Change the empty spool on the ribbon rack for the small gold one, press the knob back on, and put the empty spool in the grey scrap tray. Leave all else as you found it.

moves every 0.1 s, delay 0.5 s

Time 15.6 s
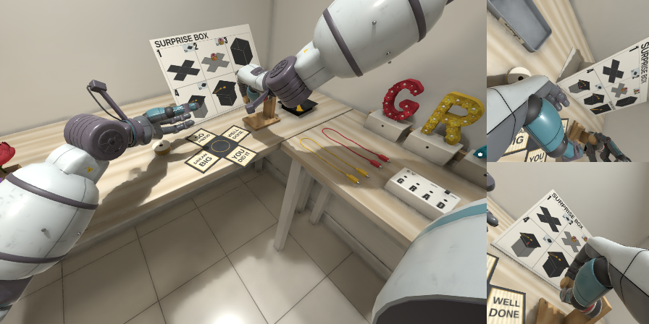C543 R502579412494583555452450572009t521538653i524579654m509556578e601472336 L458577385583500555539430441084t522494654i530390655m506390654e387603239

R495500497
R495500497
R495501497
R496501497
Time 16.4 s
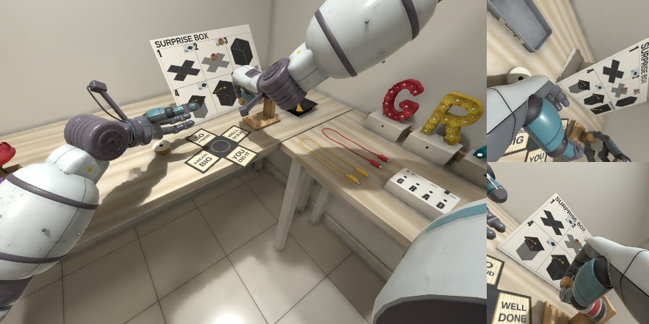C543 R498579410494583555452450572009t522538653i524579654m509556578e597471337 L458577385583500555539430441084t522494654i530390655m506390654e387603239

hold
R500499499
R503495497
R507490493
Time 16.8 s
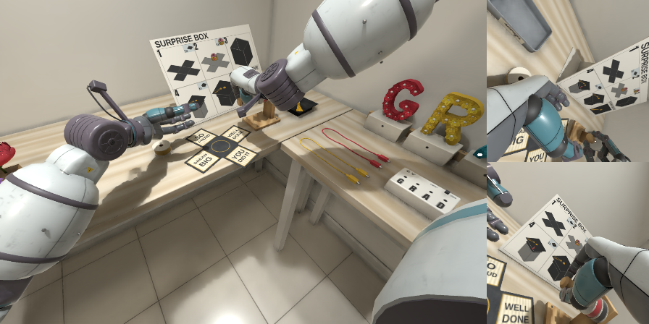C543 R497579409494583555452450572009t522538653i524579654m509556578e597471337 L458577385583500555539430441084t522494654i530390655m506390654e387603239

R513484489e512487483
R517480486500501499500 L501500500
R520478485 L504500502
R521479485 L509502506
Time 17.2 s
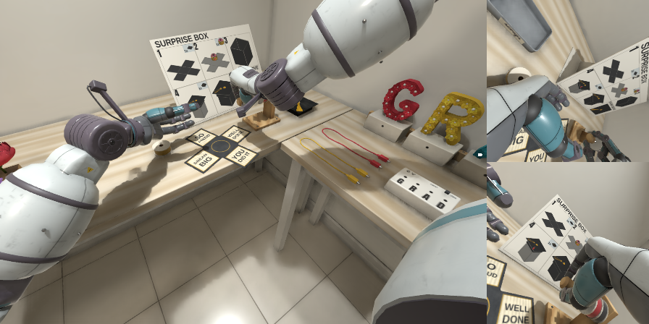C543 R497578409494583555452450572009t522538653i524579654m509556578e597470336 L458577385583500555539430441084t522494654i530390655m506390654e387603239

R522482488e520487472 L515503511
R522486491 L519503514
R524488495e518491474 L521503516
R527489498 L524502518
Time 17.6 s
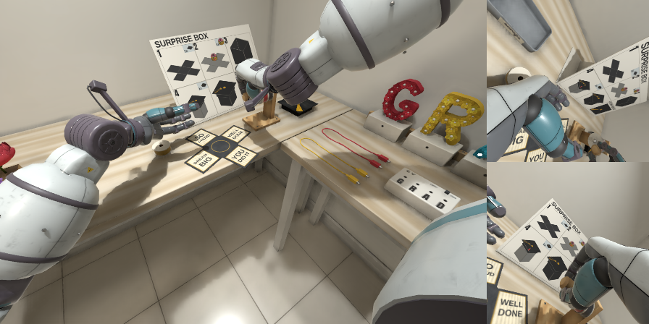C543 R504570403495583555452450572009t522538653i524579654m509556578e604464328 L459577385583500555539430441084t522494654i530390655m506390654e388603239

R531489502e521494472 L525502519
R534490505 L526502519
R536490509e520497473 L526503518
R537492511 L526502518
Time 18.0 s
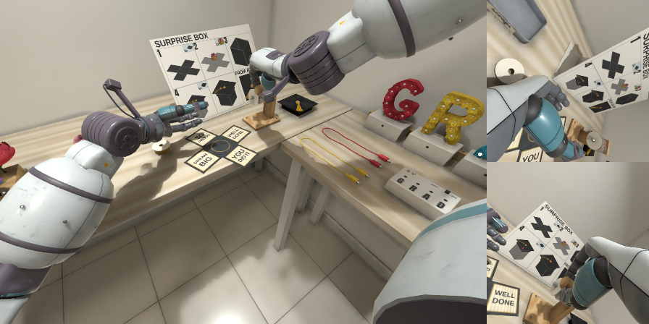C543 R513563399495583555452450572009t522538653i524579654m509556578e613460316 L466578390584500555539430441084t522494654i530390655m506390654e393603245

R536494513e518501479 L526501518500499499500
R533497514 L527501518
R527498513 L527501517
R520499510e508503491 L525501517
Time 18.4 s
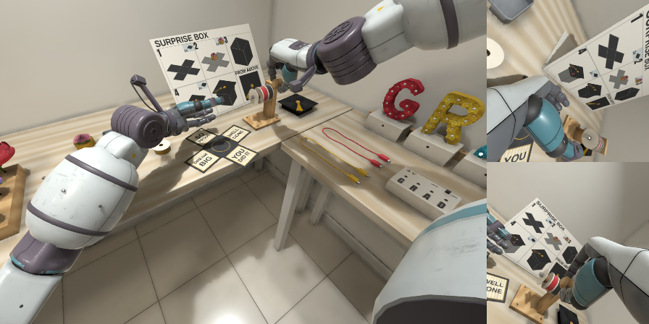C543 R527559401495583555452450572009t522538653i524579654m509556578e623459305 L477579398584500555539430441084t522494654i530390655m506390654e400603254

R511499505 L522500516
L520500514e512490516
L516500511e504486513
L512499508
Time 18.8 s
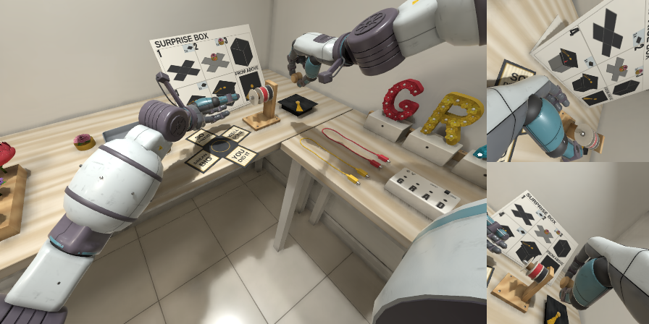C543 R541557406495583555452450572009t522538653i524579654m509556578e630461297 L488580406583499555539429441084t522494654i530390655m506390654e409603262

L506500504e500493506
hold
hold
Rt505527490
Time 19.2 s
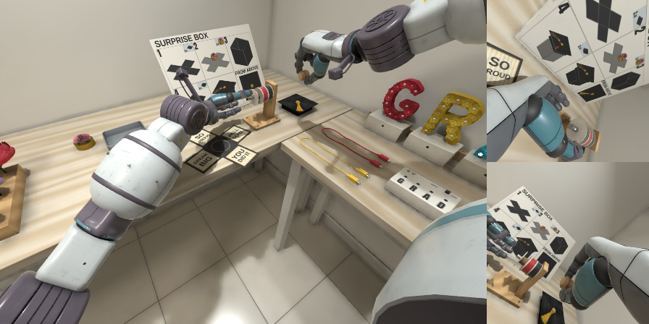C543 R544557408495583555452450572009t522538653i524579654m509556578e631461296 L496580411583499555539429441084t522494654i530390655m506390654e414600267

L501500500m500502500
L503501501t500497500i500503500m500505500e499496502
L505501503
L508500505i500503500m500504500e499489507
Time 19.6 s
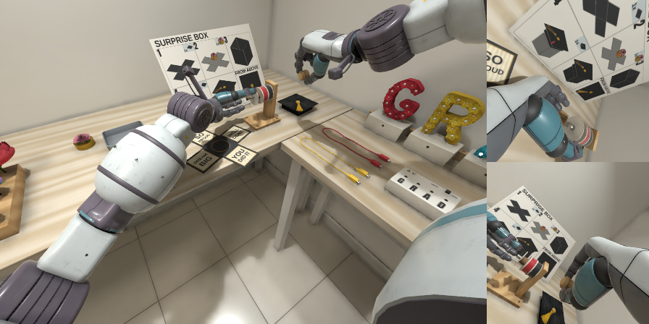C543 R544557407495583555452450572009t522538653i524579654m509556578e631461296 L499579413583499555539429441084t522494654i530390655m506390654e415597270

L510501506t500497500i500504500e499486509
L511500506500500501500t500497500
L511500506m500501500e502488508
L510500505t499500500i500500499m500501500e500486508
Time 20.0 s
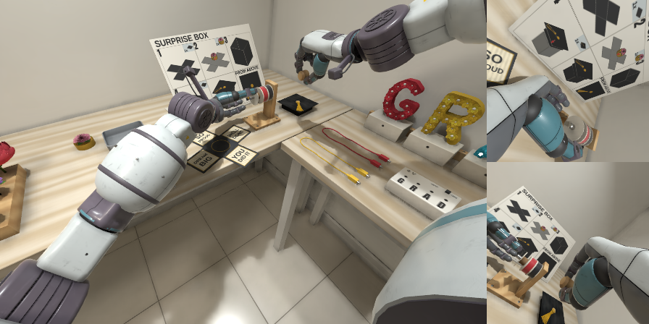C543 R544557408495583555452450572009t523538653i524579654m509556578e631461296 L499580413583499555539429441081t522493654i530392655m506393654e415596270

L507500504t500494500i500504500m500503500
Lt500499500i501500500m500501500e499493503
Lt500497500i500502500m500501500
Lt500501500i500498500m500499500
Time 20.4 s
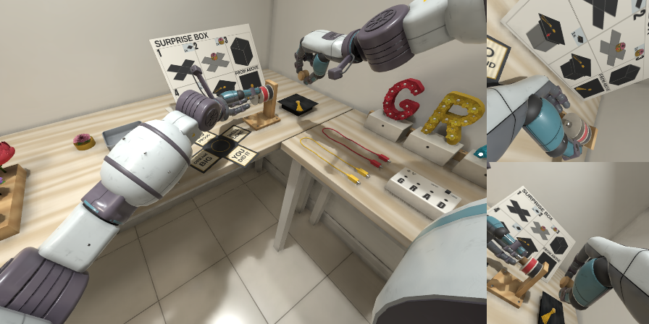C543 R544557408496583555452450572009t523538653i524579654m509556578e631460296 L504580416583500555539429441074t522490654i530396655m506395655e415591274

L500500500
Lt500500499i500502500m500502500
Lt500497500i500505500m500505500
Lt500496500
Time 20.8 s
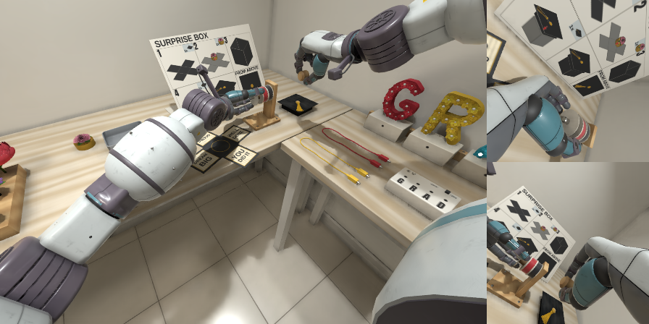C543 R544557408495583555452450572009t523538653i524579654m509556578e631461296 L506580417583500555539430441069t522487654i530398655m506397655e415588275

Lt500495500i500505500m500505500
Lt500496500i500505500m500505500
Lt500496500i500505500m500505500
Lt500496500i500505500m500505500
Lt500496500i500505500m500505500
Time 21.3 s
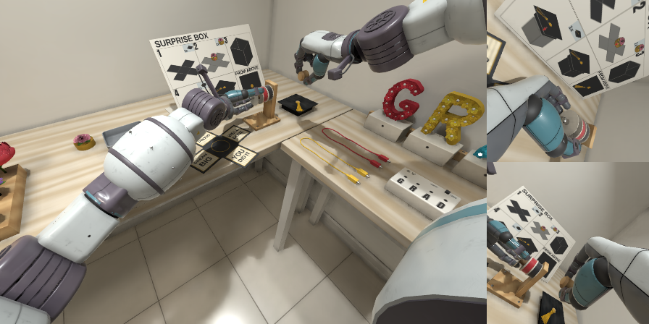C543 R544557408495583555452450572009t523538653i524579654m509556578e631461296 L506580417583500555539430441064t522485653i530401655m506401655e415587275

Lt499496500i500505500m500505500
Lt499496500i500505500m500505500
Lt500501500i500499500m500505500
Lt500499500i500501500m500501500
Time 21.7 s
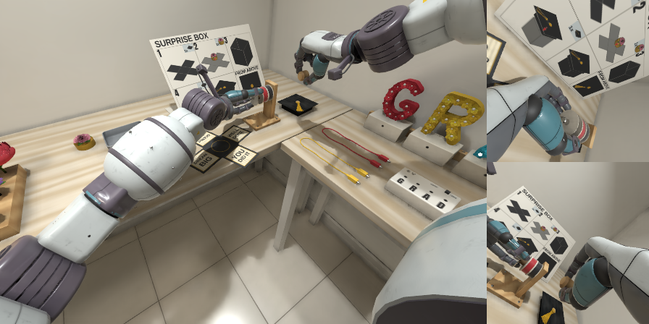C543 R544557408495583555452450572009t523538653i524579654m509556578e631461296 L506580417583500555539430441054t522480653i530406655m506406655e415587275

Lt500494499i500504499
Lt500489499i500507499m500501499
Lt501488498i500508498m500503498
Lt501487498i500509499m500504499
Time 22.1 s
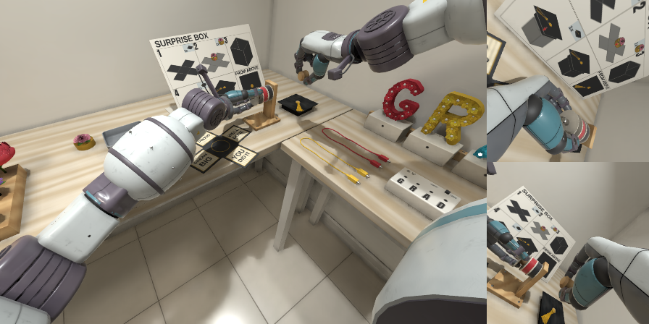C543 R544557408495583555452450572009t523538653i524579654m509556578e631461296 L506580417583500555539430441048t521479654i530410655m506412655e415587275

Lt501487498i500509498m500504499
Lm500504499
Rt503526491 L499500500t501485498i499511498m500507499
L497500499t501485497e493492500
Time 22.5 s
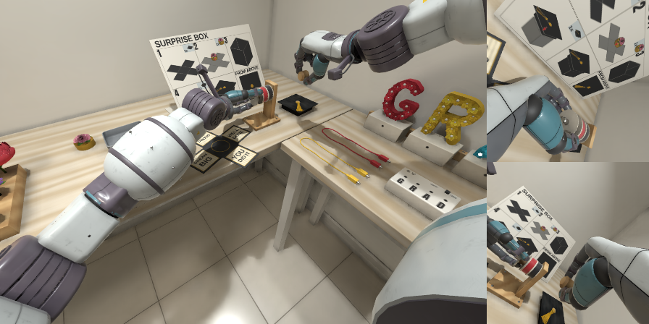C543 R544557408495583555452450572009t523538653i524579654m509556578e631461296 L506580417583500555539430441045t521476653i530411655m506412655e415587276

L496500497i499511498
L494500496t501484497i500512498m500507498e487490498
L494500495
L492500494
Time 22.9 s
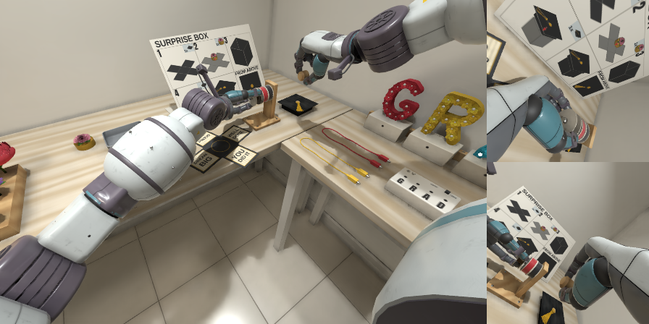C543 R544557408495583555452450572009t523538653i524579654m509556578e631461296 L506580417583500555539430441039t522473653i530414654m506413654e415587275

L492500493
L491500493
L491500494
L491500494
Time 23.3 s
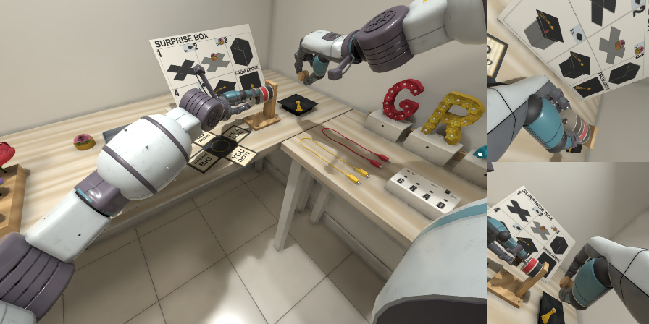C543 R544557408495584555452450572009t523538653i524579654m509556578e631461296 L504580416583500556540430441038t522473653i530414655m505414655e410584275

L492500494
L492500494
L493500495
L494500496
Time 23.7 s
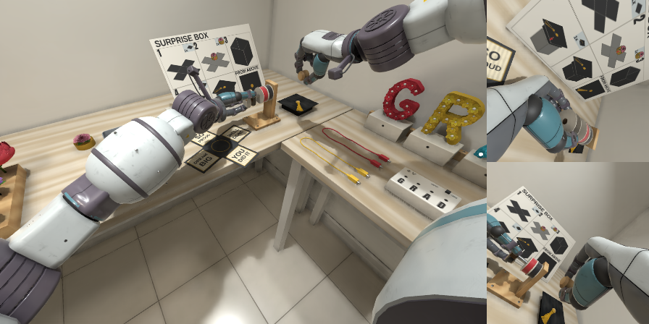C543 R544557408495583555452450572009t523538653i524579654m509556578e631461296 L500580413583500556539429441038t522473653i530415655m505414655e406584272

L497500498
hold
Lt500484496m501507497
hold
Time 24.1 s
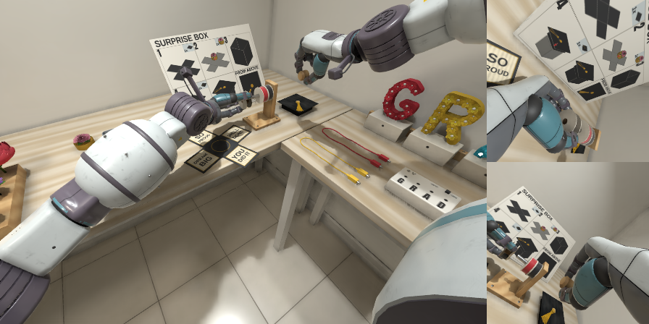C543 R544557408495583555452450572009t523538653i524579654m509556578e631461296 L497580410583500556540430441038t522473653i530415655m505414655e403585270

L499500499
L494499496499502502500
L486497491499503505500
L477494485500504508500
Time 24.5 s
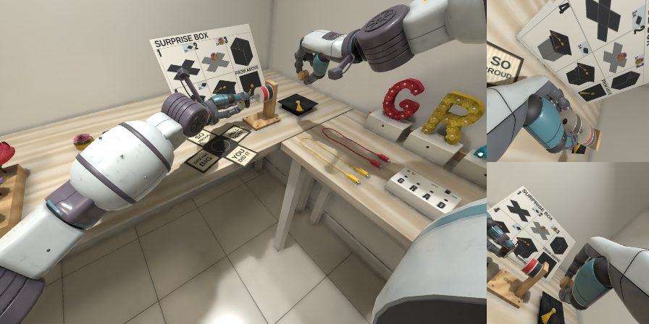C543 R544557408495583555452450572009t523538653i524579654m509556578e631461296 L496580410583500555539430441038t522473653i530415655m505414655e403585269

L471492481500505511500
L467492480499507513500
L467494481498508514500
L469496482498508515500
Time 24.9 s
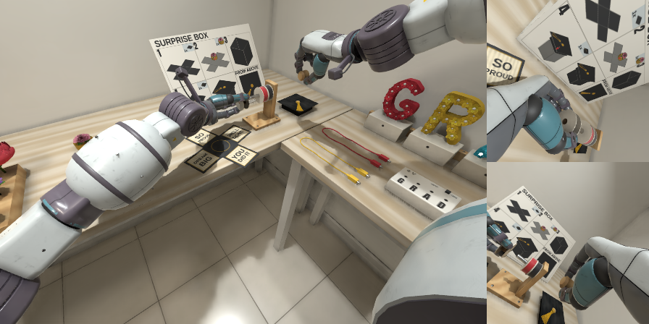C543 R544557407495583555452450572009t523538653i524579654m509556578e631461296 L493580408584503554541430441038t521473653i531415655m506414655e399582268

L471496483499508515500e477468488
L474497484499509516500
L476498486499509516500
L477499486498508516500t502483497m500508497
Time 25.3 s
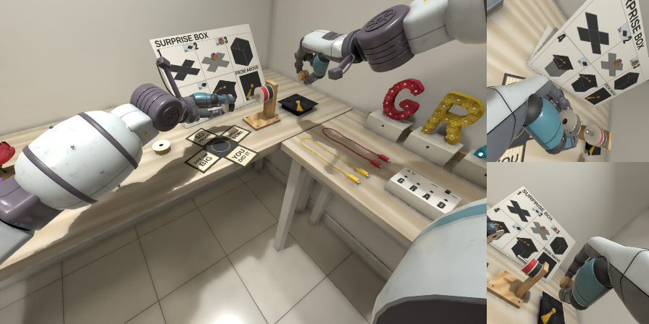C543 R544557408495583555452450572009t523538653i524579654m509556578e631461296 L480577400587519546547438438038t521473653i531415655m506414655e387572262

Rt502526491 L477499485498508515500
L479498486499508515500
L480499487499508516500
L480499488499508516500
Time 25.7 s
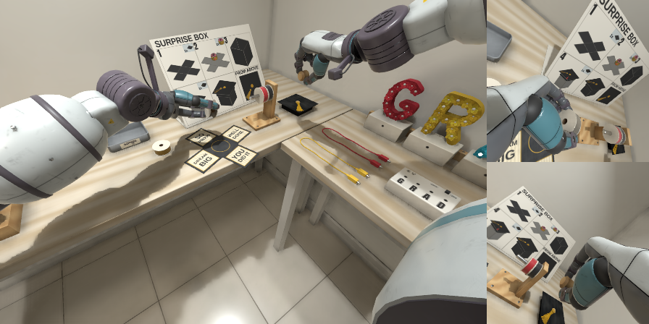C543 R544557408495583555452450572009t523538653i524579654m509556578e631461296 L469577393585539536552448432038t521473653i531415655m506414655e378560257

L481499488498508516500
L481500488498508516500
L481500489498508516500
L482501488499508515500
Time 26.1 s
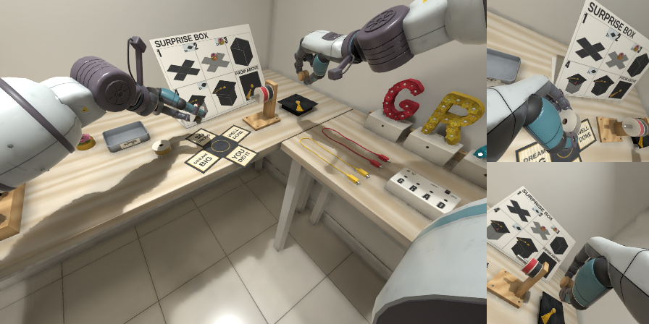C543 R544557408495583555452450572009t522538653i524579654m509556578e631461296 L459578386577558526555459427038t521473653i531415655m505414655e374551253

L482502488499508515500
L481502487499508516500
L482501487498508516500
L482502487498508515500e496480494
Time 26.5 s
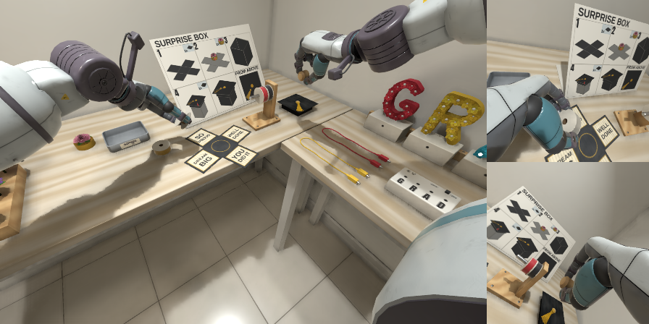C543 R544557408495583555452450572009t522538653i524579654m509556578e631461296 L451578381565574517554471421038t521473653i531415655m505414655e371543251

L481502487499507515500
L480503485499507515500
L480504484499508515500
L480504485498508515500
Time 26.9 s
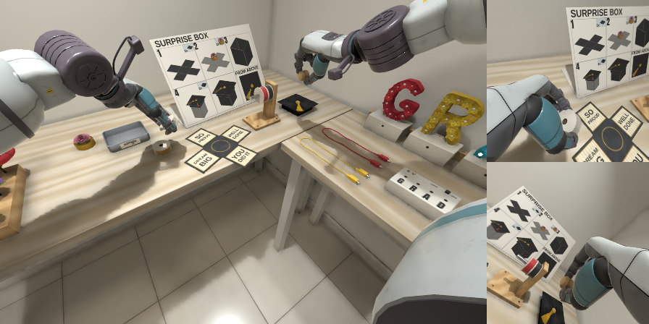C543 R544557408495583555452450572009t522538653i524579654m509556578e631461296 L442580375548587509550481416038t521473653i531415655m505414655e369536248

L479506484498507515500t503484497i499510497m501508497
L476514482499508516500
L474523480499508516500
L480529485499506512500
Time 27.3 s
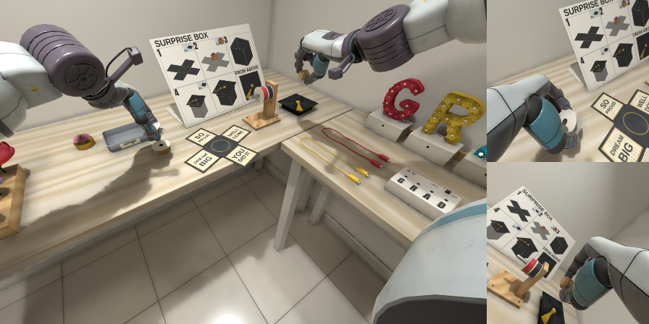C543 R544557407495583555452450572009t522538653i524579654m509556578e631461296 L433581369528596504544491410038t521473653i531415655m505414655e366529244

L489531492499503507500
L496528497
L499521499e500507500
L499511499
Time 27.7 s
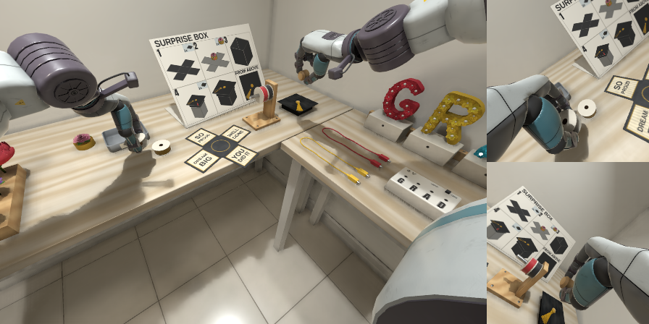C543 R544557408495583555452450572009t522538653i524579654m509556578e631461296 L422587361506600501534499406038t522473653i530415654m506415655e363526239

hold
hold
hold
L500500500
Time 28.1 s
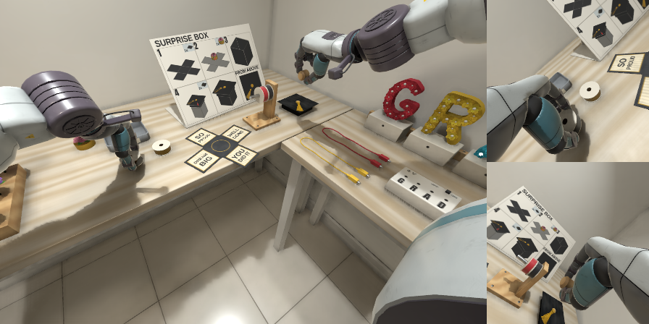C543 R544557407495584555452450572009t522538653i524579654m509556578e631461296 L419599359499600500532500405038t522473653i530415654m506415654e363531237

L500502500t500484498i499510498m501508497
L500504500
L500505500
L500505500
L500504500
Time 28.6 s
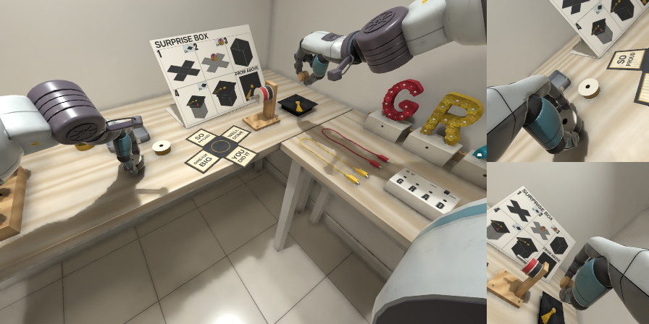C543 R544558408495583555452450572009t522538653i524579654m509556578e631461296 L418600359500600500532500405038t522473653i530415654m506415654e363531238

L500503500
L500503500
L501503499
L500503499
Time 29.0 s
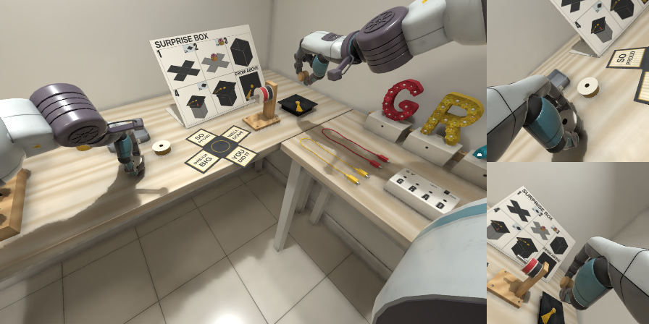C543 R544558408495583555452450572009t522538653i524579654m509556578e631461296 L418602359500600500532500405038t522473653i530415654m506415655e362532238

L500500500
hold
hold
hold
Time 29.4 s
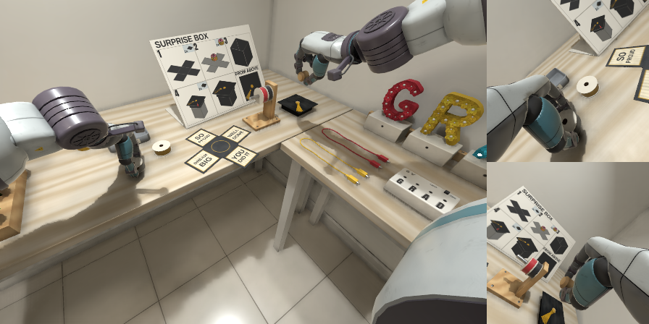C543 R544557408495583555452450572009t522538653i524579654m509556578e631461296 L419603359500600500532500405038t521473653i530415654m506414655e362533238

hold
Rt504526491
Lt501489498i499507499m501506498
Lt500497500i500502500m500501500
Lt500501500i500499500m500499500
hold
Lt500501500i500499500m500499500
Lt500501500i500499500m500498500
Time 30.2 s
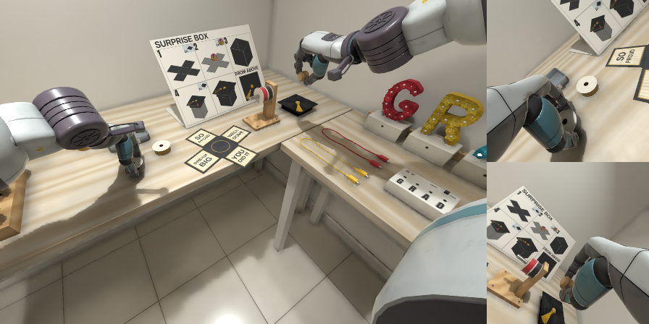C543 R544558408495583555452450572009t522538653i524579654m509556578e631461296 L419603359500600500532500405038t521473653i530415654m506414655e362533238

Lt500504500i500496500m500495500
Lt500507500i500491500m500489500
Lt500511500i499487500m500488500
Lt500511500i499488500m500489500
Lt500509500i500490500m500491500
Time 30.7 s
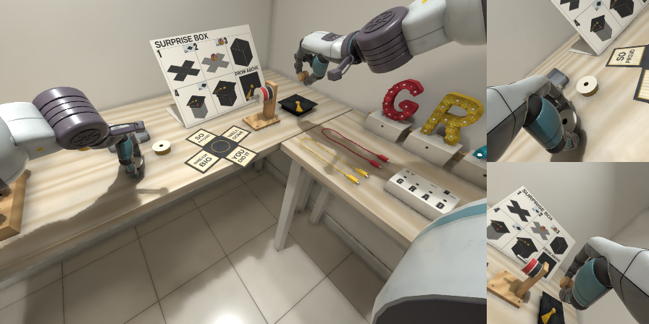C543 R544558408495583555452450572009t522538653i524579654m509556578e631461296 L419603359500600500532500405042t521475653i530413654m506413655e362533238

Lt500504500
Li500497500
hold
hold
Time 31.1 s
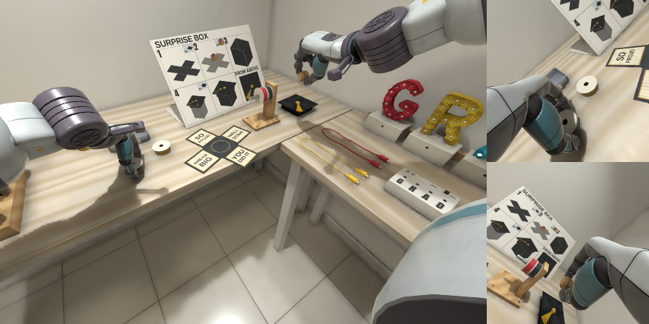C543 R544558408495583555452450572009t522538653i524579654m509556578e631461296 L419603359500600500532500405061t521483654i530402655m506402655e363533238

hold
L500496500t500502500i500498500m500498500
L500491500
L500486500
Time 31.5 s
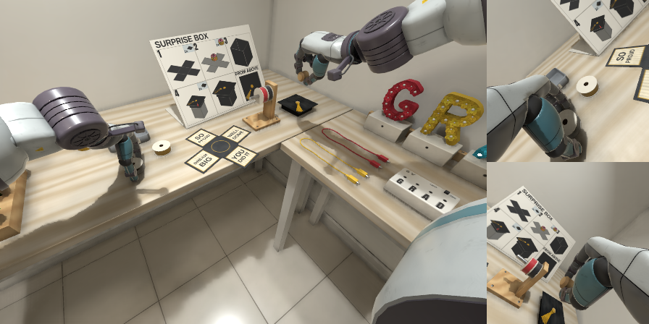C543 R544558408495583555452450572009t522538653i524579654m509556578e631461296 L419603359500600500532500405074t521489654i530395655m506395655e363533238

L501484500
L501484502500501500500
L502487503
L505490508
L509492514
L513493519
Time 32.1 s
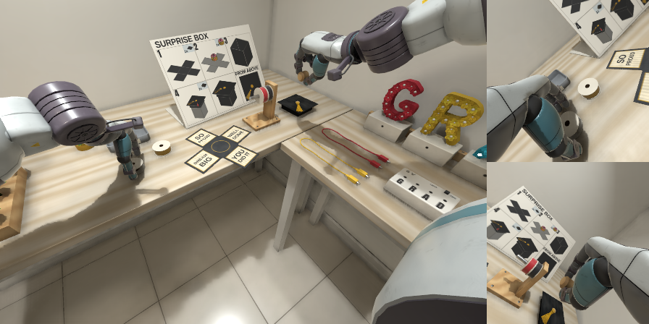C543 R544558408495583555452450572009t522538653i524579654m509556578e631461296 L419599359500600500532500405078t521491654i530393655m506393655e362531237

L514494521
L514496520
L513499518
L513502519
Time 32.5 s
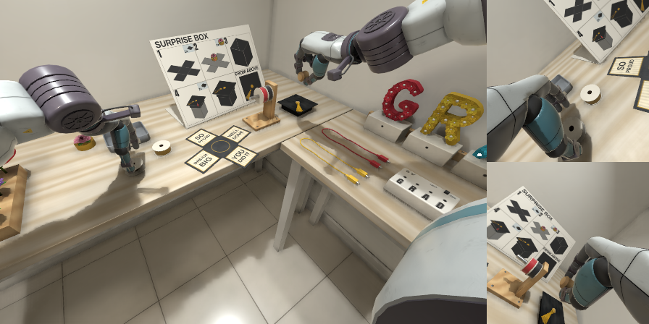C543 R544557408496583555452450572009t522538653i524579654m509556578e631461296 L420593361500600500531500405078t521491654i530393655m506393655e364528241

L514503520
L514505519
L512507517
L508510511
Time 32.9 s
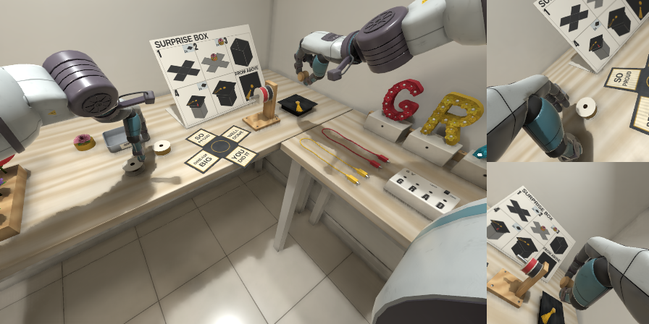C543 R544558408496584555452450572009t522538653i524579654m509556578e631461296 L426591369500600499531499405078t521491654i530393655m506393655e370528249

L503511505
L500514502
L499515501e501505501
L500515500
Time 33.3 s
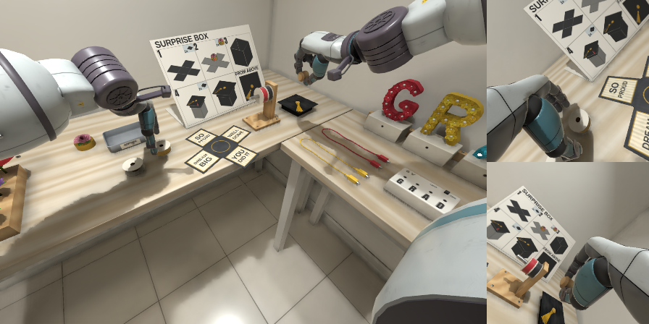C543 R544558408496583555452450572009t522538653i524579654m509556578e631461296 L431593376500600499531499405078t521491654i530393655m506393655e374529255

L501511500
L501508499
hold
hold
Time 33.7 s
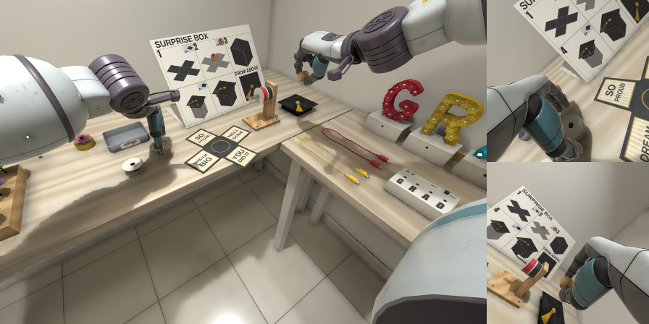C543 R544558408495583555452450572009t522538653i524579654m509556578e631461297 L433598380500600499531500405078t521491654i530393655m506393655e377532259

hold
Lt500499500i500502500m500502500
Lt500496500i500505500m500505500
hold
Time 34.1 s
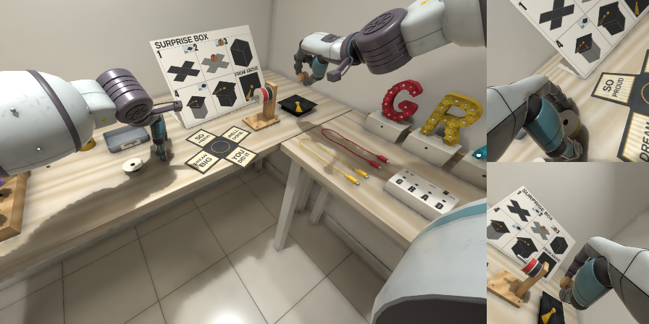C543 R544558408495584555452450572009t522538653i524579654m509556578e631462297 L433603380500600500531500405078t521491654i530393655m506393655e377534259

Lt500496500i500505500m500505500
Lt500497500i500505500m500505500
Lt500497500i500505500m500506500
Lt500497500i500505500m500506500
Lt500496500i500505500m500506500
Lt500496500i500505500m500506500
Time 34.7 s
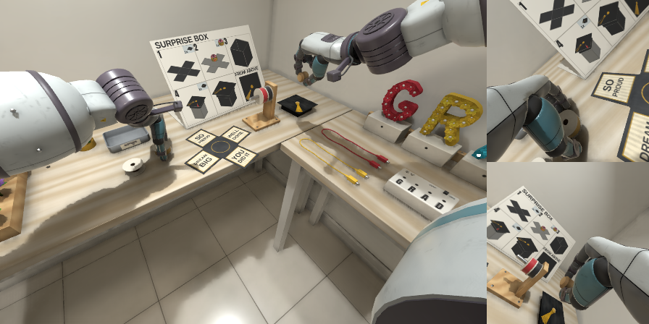C543 R544558408495583555452450572009t522538653i524579654m509556578e631462297 L433603380500600500531500405070t521488654i530398655m506397655e377534259

Lt500496500i500505500m500506500
Lt500496500i500505500m500506500
Lt500495500i500505500m500506500
Lt500500499i500505500m500501500
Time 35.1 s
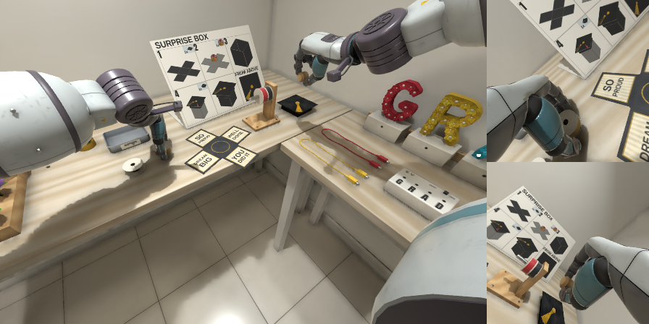C543 R544558408495583555452450572009t522538653i524579654m509556578e631462297 L433603380500600500531500405062t521485654i530403655m506403655e377534259

Lt500496500i500502500m500502499
Lt501489499i500505499m500504498
Lt501481498i500508498m500506498
Lt501480497i500510498m500506498
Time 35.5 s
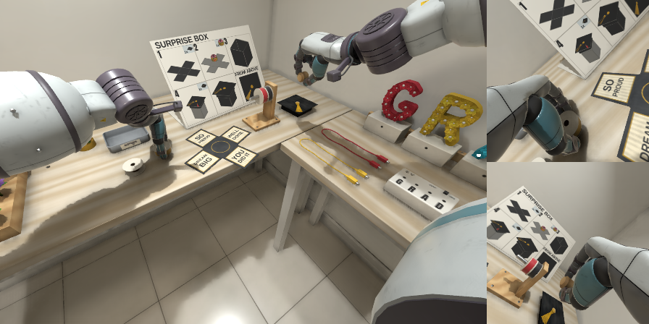C543 R544558408495583555452450572009t522538653i524579654m509556578e631462297 L433603380500600500531500405052t521481654i530409655m506410655e377534259

Lt501480497i500512498m501508498
hold
L500499500
L500492501
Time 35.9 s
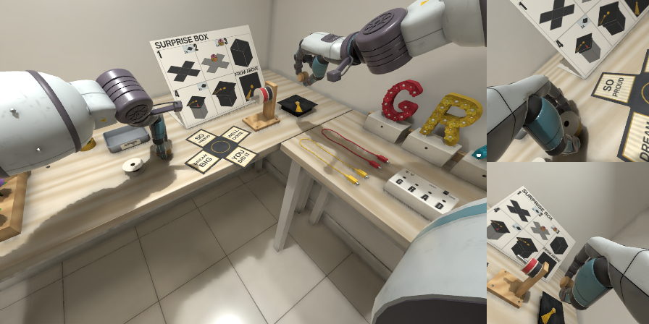C543 R544558408495583555452450572009t522538653i524579654m509556578e631462297 L433603380500600500531500405049t521480654i530411655m505412655e377534259

L499485501
L499480500
L499479499500499499500
L502479500500498497500
